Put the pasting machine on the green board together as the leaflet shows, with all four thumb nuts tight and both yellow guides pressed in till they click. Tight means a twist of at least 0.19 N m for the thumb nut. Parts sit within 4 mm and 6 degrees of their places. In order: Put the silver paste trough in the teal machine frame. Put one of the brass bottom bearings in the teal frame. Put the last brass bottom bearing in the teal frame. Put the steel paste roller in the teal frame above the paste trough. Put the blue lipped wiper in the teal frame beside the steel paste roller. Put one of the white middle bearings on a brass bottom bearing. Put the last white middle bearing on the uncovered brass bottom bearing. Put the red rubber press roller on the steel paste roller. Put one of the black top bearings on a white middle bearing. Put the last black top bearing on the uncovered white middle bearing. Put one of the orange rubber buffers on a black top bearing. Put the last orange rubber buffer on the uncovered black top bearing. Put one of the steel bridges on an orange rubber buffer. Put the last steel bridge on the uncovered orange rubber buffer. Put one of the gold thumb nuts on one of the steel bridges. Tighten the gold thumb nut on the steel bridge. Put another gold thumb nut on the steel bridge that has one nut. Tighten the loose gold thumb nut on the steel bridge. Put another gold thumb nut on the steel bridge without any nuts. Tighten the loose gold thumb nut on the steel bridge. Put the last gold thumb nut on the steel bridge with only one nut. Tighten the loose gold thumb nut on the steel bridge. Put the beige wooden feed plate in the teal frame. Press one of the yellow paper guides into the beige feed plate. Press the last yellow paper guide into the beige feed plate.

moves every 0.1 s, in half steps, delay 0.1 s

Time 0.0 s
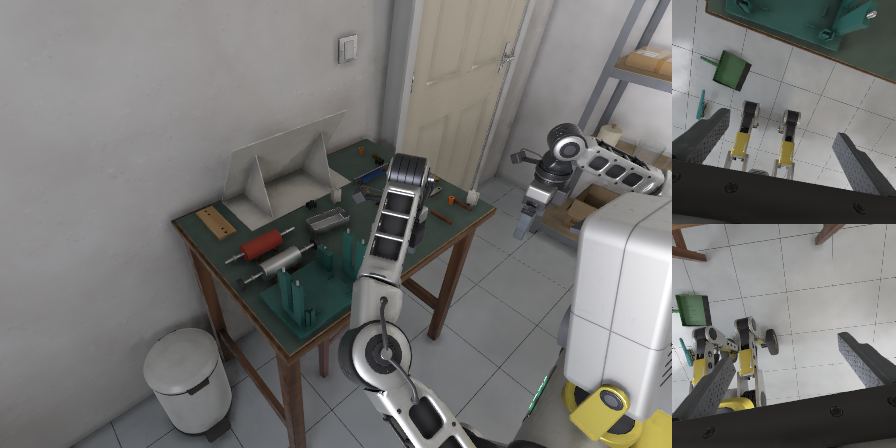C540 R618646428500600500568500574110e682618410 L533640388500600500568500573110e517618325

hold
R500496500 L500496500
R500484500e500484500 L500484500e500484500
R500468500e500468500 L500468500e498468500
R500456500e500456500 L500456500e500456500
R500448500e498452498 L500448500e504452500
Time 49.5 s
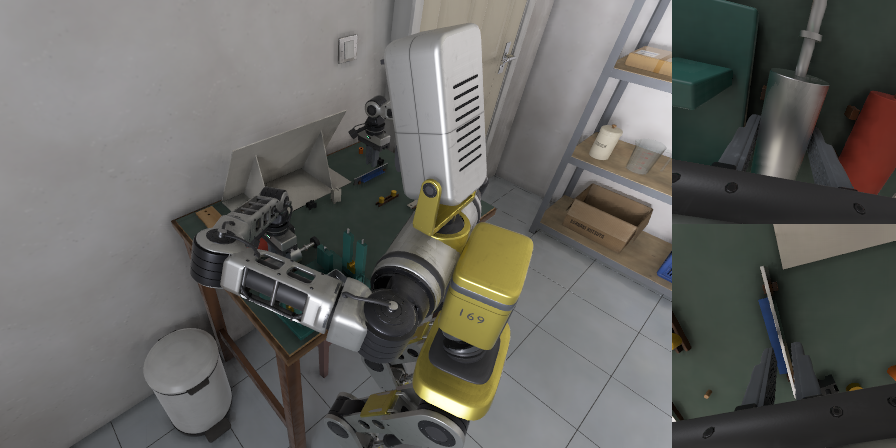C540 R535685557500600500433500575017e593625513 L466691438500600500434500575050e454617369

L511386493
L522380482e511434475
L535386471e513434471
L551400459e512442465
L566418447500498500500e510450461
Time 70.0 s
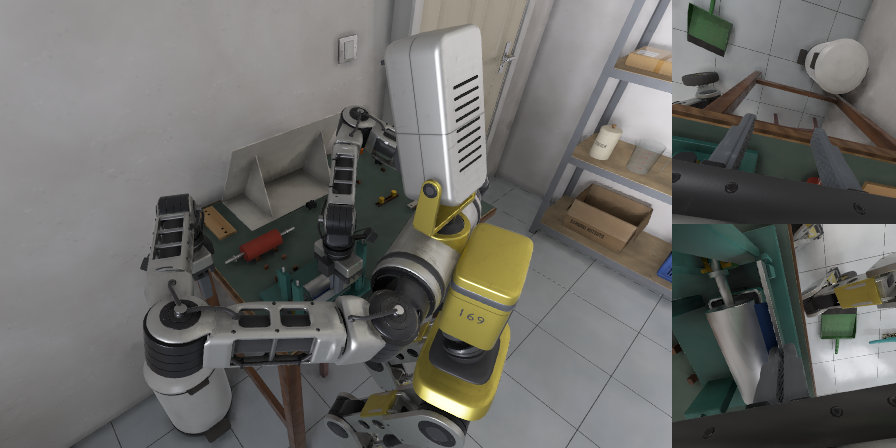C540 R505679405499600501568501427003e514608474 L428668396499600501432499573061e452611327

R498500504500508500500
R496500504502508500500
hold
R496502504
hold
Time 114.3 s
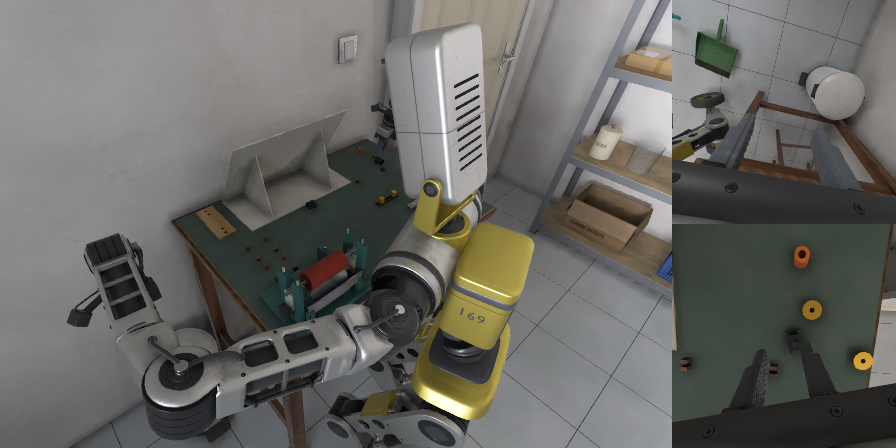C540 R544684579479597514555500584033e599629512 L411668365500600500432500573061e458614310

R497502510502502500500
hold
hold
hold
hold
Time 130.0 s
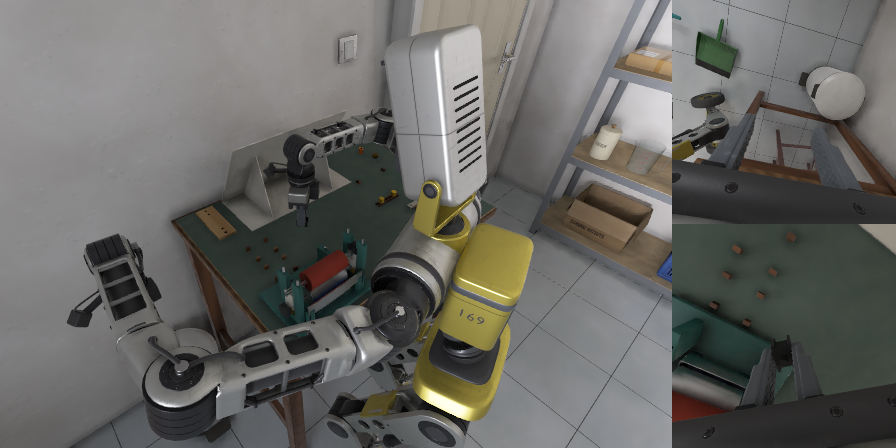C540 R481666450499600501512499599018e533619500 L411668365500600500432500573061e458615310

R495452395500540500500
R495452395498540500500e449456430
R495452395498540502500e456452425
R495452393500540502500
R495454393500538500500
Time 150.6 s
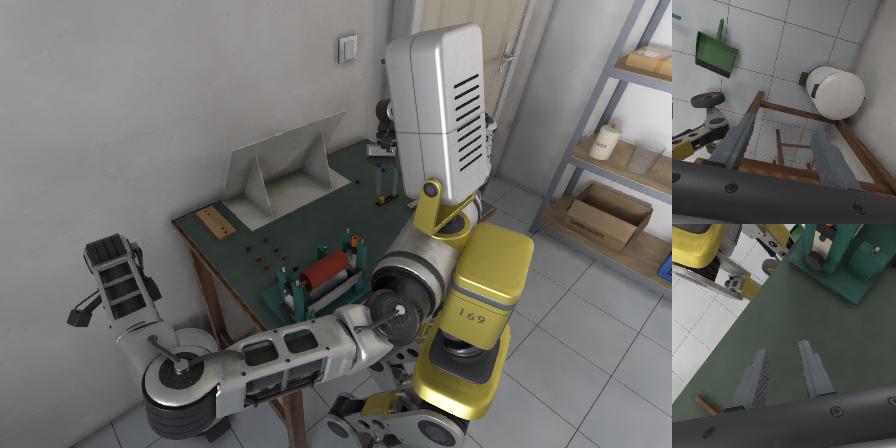C540 R540655472499592461400500502032e608625509 L411668365500600500432500573061e458614310

R581548587517556494500e609520419 Le500502500
R586546583517556492500e593520415
R588546580517558492500e577514414
R593548576515560490500e565502414
R597548574513560487500e555500419
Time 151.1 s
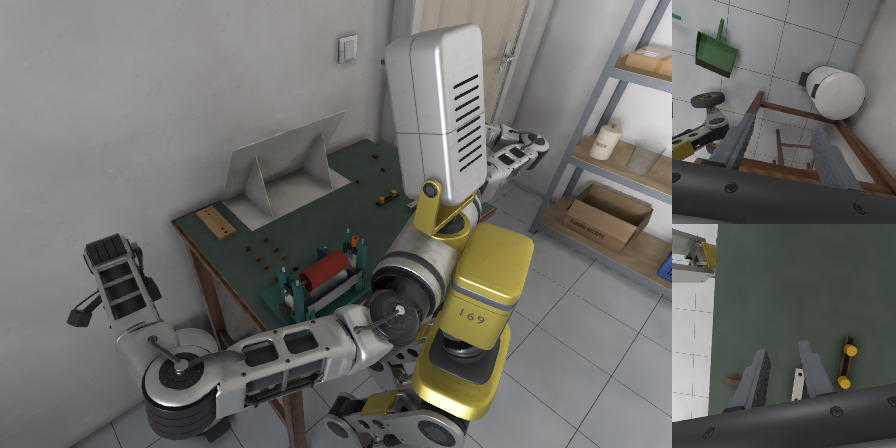C540 R562668495487597480415500553032e636630487 L411668365500600500432500573061e458614310

R599548571514558485500e539496430
R602548567512558485500e530496439
R602546563510558483500e523490452
R599544557508556483500e514492465 Le500506500
R580534544507546487500e506496479
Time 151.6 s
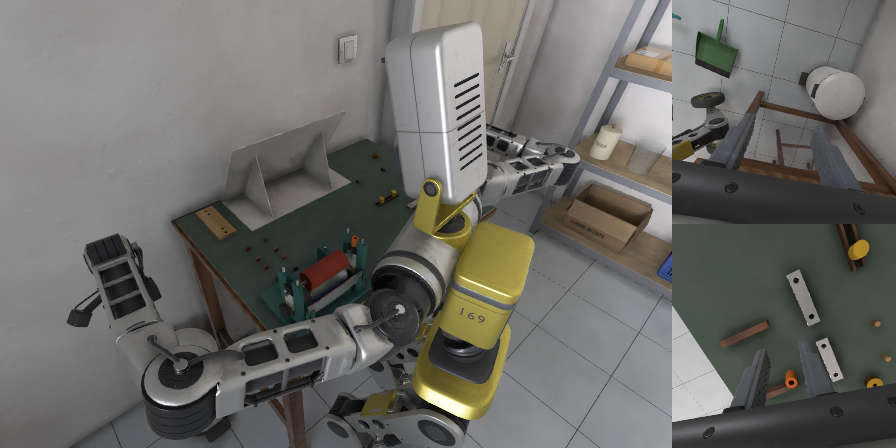C540 R588680514493600496456501590032e647629469 L411668365500600500432500573061e458614310

R557524530505532490500e503496488
R531514515503516494500
hold
R500500502500500498500
hold
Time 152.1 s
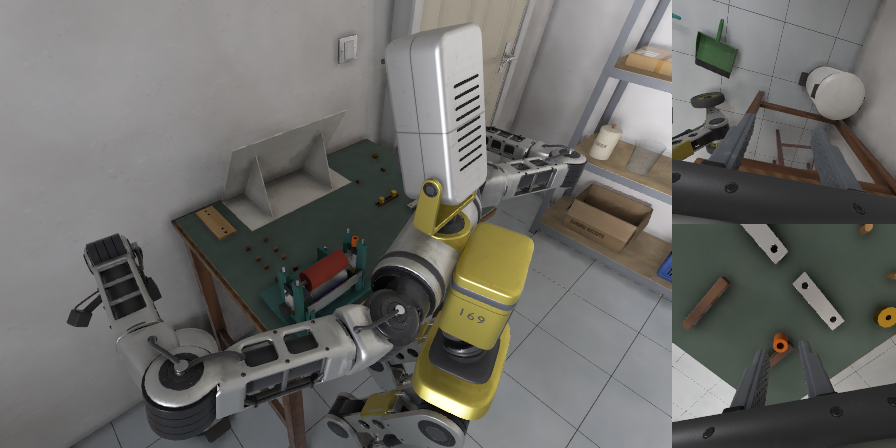C540 R601686521499600500480500598032e648628466 L411668365500600500432499573061e458614310

hold
R500500498500516500494
R502500498500536500500
R504500496500552500500
R504500496500558500500e503506492
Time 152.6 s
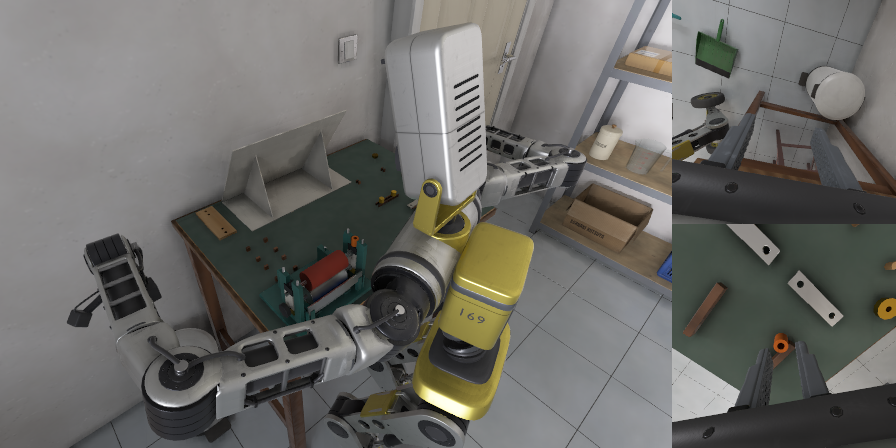C540 R601686521500600500492500600026e648628466 L411668365500600500432500573061e458614310

R502500496500550500500
R500500498500538500500
R500500498500520500500
hold
hold
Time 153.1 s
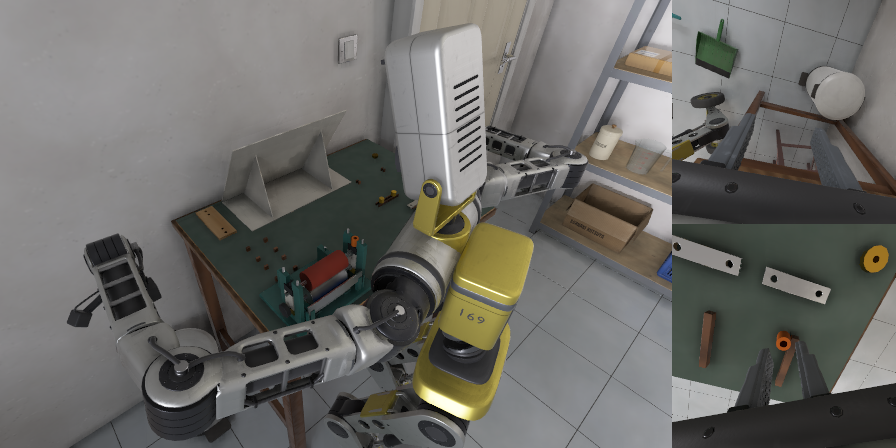C540 R602686520500600500531500595026e648628465 L411668365500600500432500573061e458615310

hold
R502520498
R504540498
R502544498
R500536500e500512500
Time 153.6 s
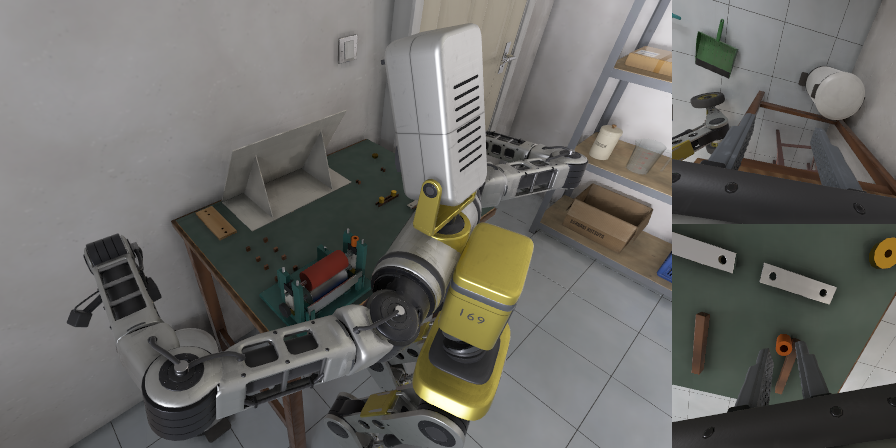C540 R603692519500600500531500595026e649629464 L411668365500600500432500573061e458615310

R500520500
hold
hold
R500500500500500500474
hold
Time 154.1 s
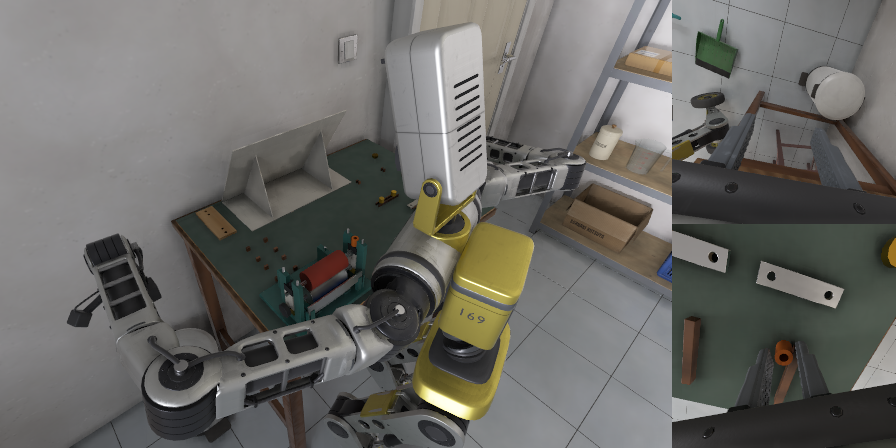C540 R602695520500600500531500595026e648630465 L411668365500600500432500573061e458614310

hold
hold
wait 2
R498474498
R492444497
R469424487500502500500
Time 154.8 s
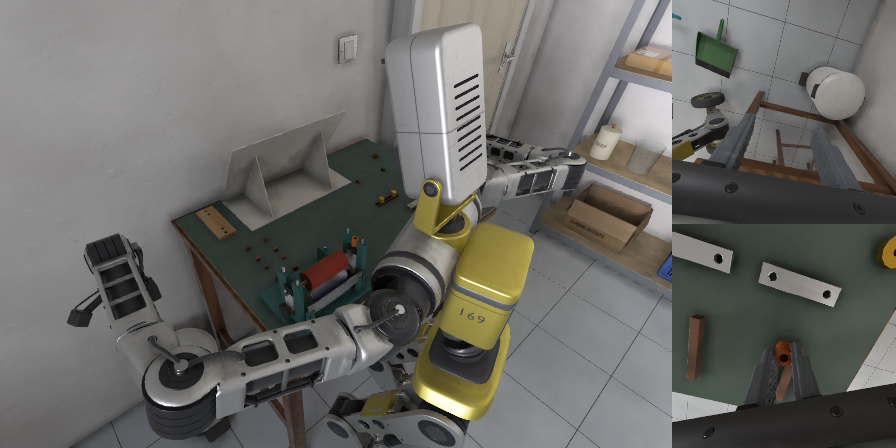C540 R602693519500600500531500595016e649630464 L411668365500600500432500573061e458614310

R442416476500506500500e491494525
R417426467500508500500
R401442462498508500500
R394456457498508500500
R390464456500508500500
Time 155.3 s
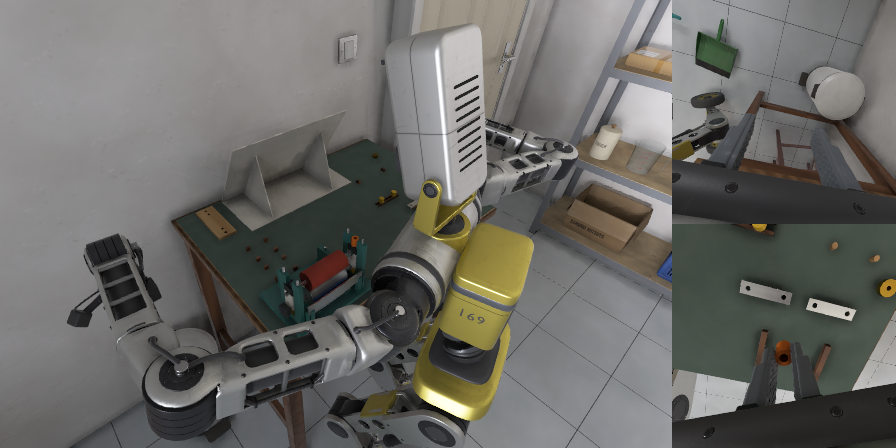C540 R583672511500600500537500593016e645627473 L411668365500600500432500573061e458615310

R388472454500510502500e440502590
R388478454498510502500e424504595
R388482452498510502500e404500595
R389482446500510500500
R392482440500510500500
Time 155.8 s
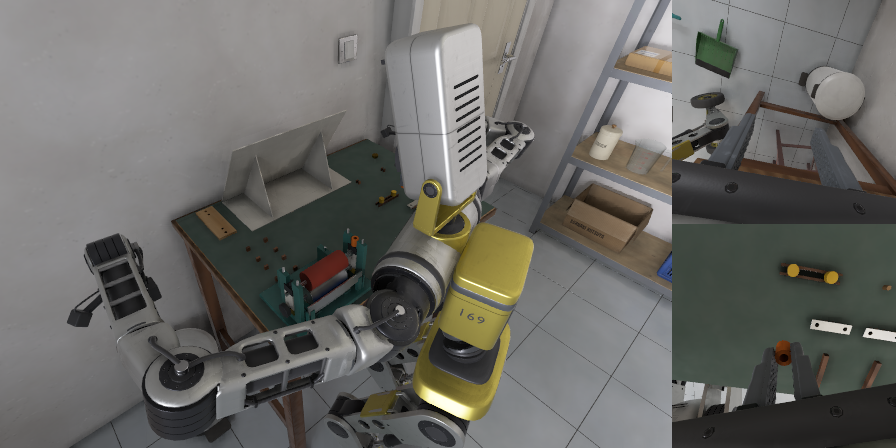C540 R556666500500600500544500590016e626626497 L411668365500600500432500573061e458615310

R396482437500510502500
R401482431500510502500
R405482424500510502500e358492535
R410482418500510502500e355484519
R415482413500510500500e358484507
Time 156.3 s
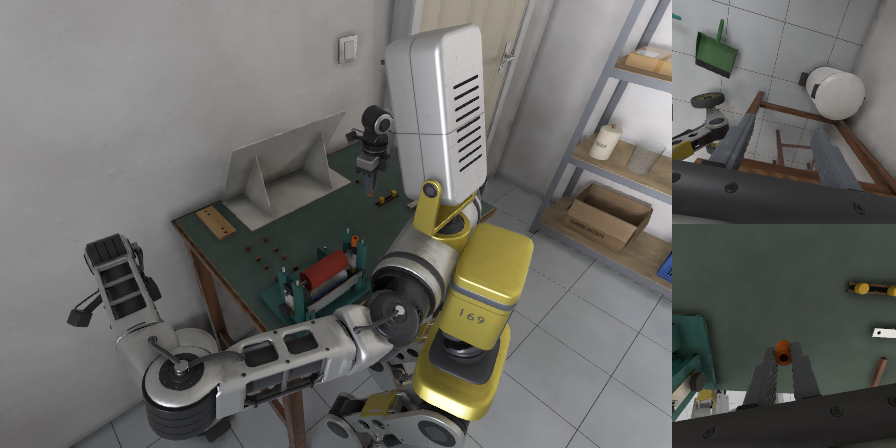C540 R528661482500600500552499585016e589626514 L411668365500600500432500573061e458615310

R421482407498510500500e358482489
R426482404498510502500e374458475
R430482400500510502500e381454464
R436482397500510502500e386458452
R441484393498510502500
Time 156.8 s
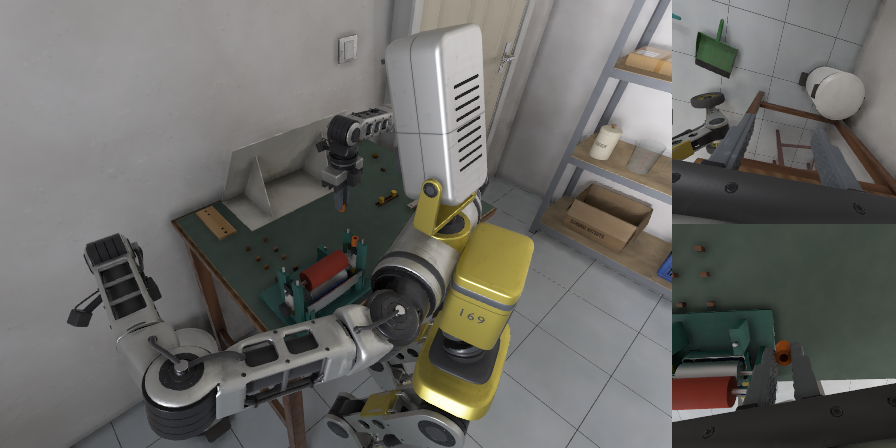C540 R506655453500600501560499580016e552617510 L411668365499600500432499573061e458614310

R445484392498510502500
R447484388500510500500
R449484388500508500500
R449486388498508502500
R451488392498508502500
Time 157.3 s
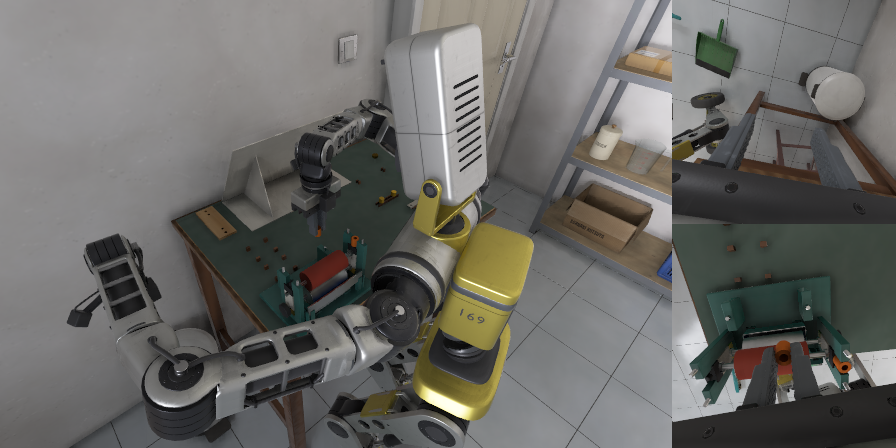C540 R491651424501600501567499574016e525609489 L411668365500600500432500573061e458615310

R458492405500508502500
R462496420500506502500
R467500432498506502500
R472508441
R480522460500504502500
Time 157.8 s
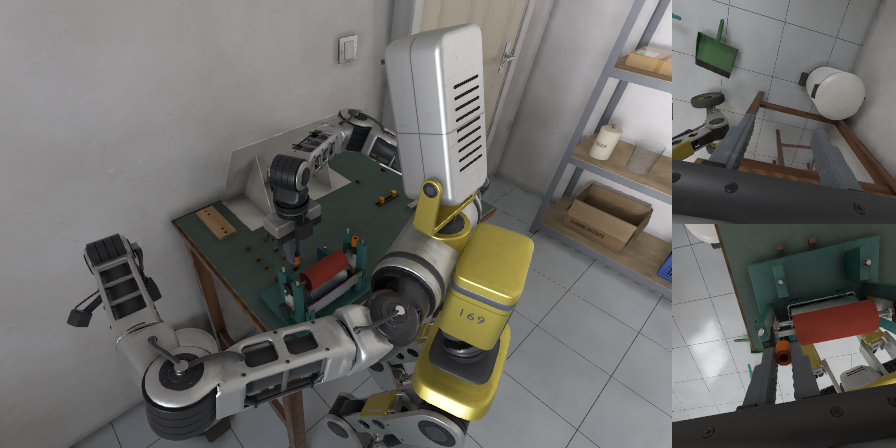C540 R481650400500600500572499569016e512606467 L411668365500600500432500573061e458615310

R488532479
R495522491
R498508498
hold
hold
R502508500e502498502
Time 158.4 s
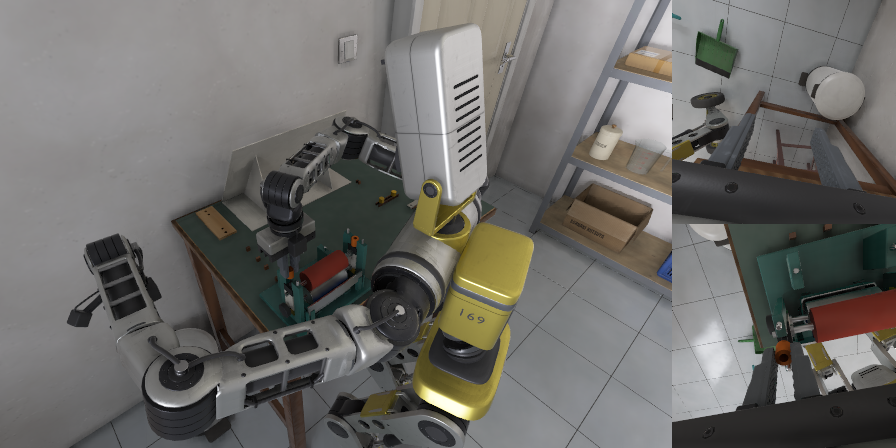C540 R479655396500600500573500568016e509608461 L411668365500600500432500573061e458615310

R502518500e502500504
R502522500
R500520500498500498500
R500516500
R500512500
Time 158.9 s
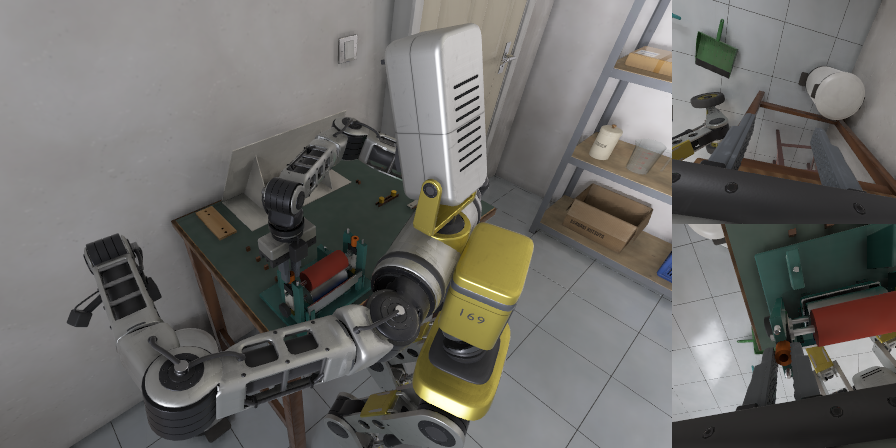C540 R479659396500600500573500568016e509609462 L411668365500600500432499573061e458615310

R500508500
R500508500
hold
hold
hold
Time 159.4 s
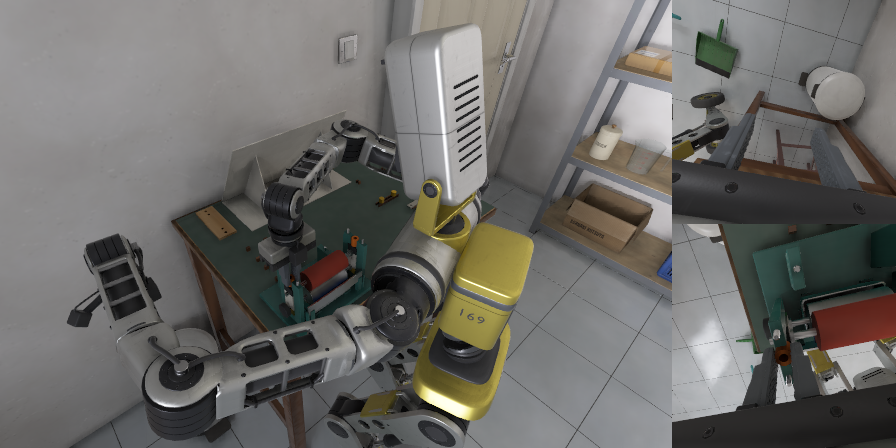C540 R479662396501600500573500568016e509611462 L411668365500600500432500573061e458615310

R500504500
R500508500
R500508500
hold
hold
R500502500500500500515
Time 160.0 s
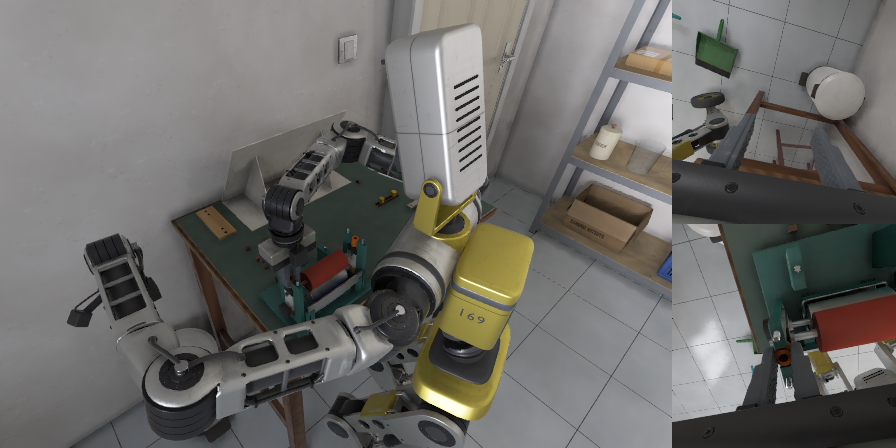C540 R479663396500600500573500568016e508611462 L411668365500600500432500573061e458615310

R500502500500500500510
hold
hold
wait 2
R502474502500498500500
R509450509500496500500
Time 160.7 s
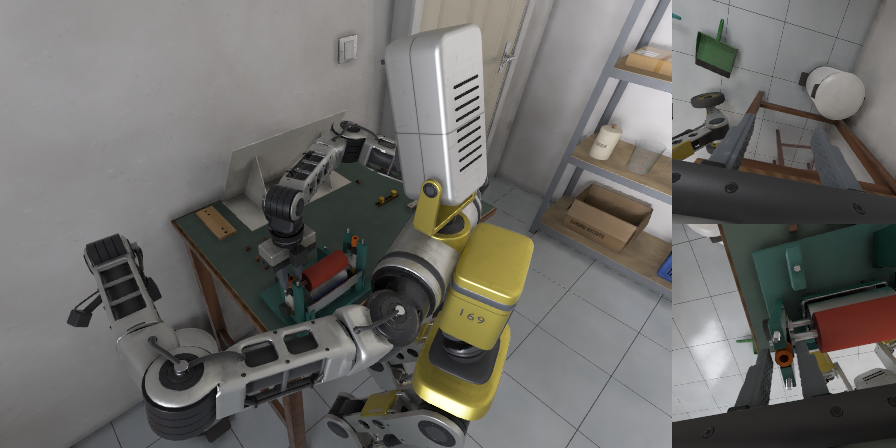C540 R479663396500600500573500568026e508611462 L411668365500600500432500573061e458615310

R532446540500486500500
R555458572500472500506
R569474592500466500500
R574488596500464500500
R576496598500464498500
